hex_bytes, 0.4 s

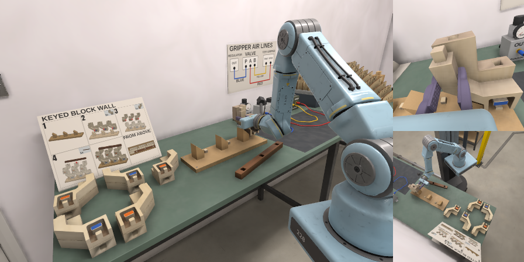R 198 309 922, -53 1 85, 85 0 53, 27. Camera 455, -3 37 93, 100 8 0

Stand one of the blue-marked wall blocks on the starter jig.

78780D81080780F812FFF
